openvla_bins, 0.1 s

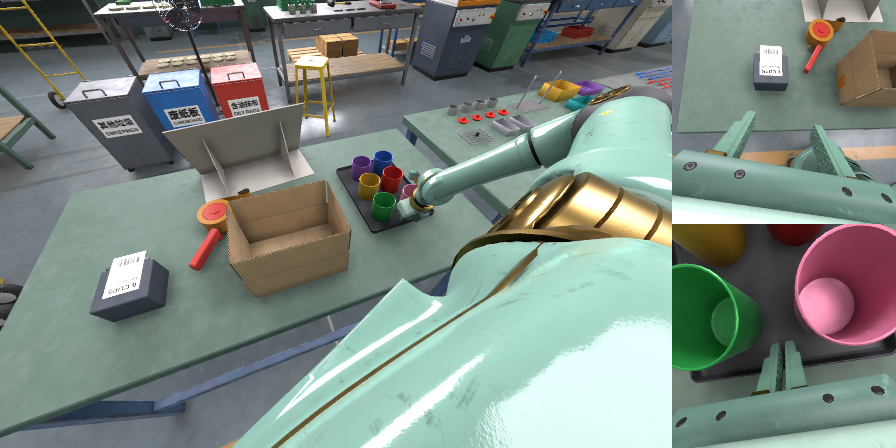R 223 -22 754, -14 34 93, 92 -31 25, 6. L -441 157 225, -7 6 100, 99 -10 8, 70. Base. Head -42 52. Camera 1358, 0 -62 -79

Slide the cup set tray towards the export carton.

130 133 124 126 128 128 18 128 128 128 128 128 128 162 128 128 128 128 128
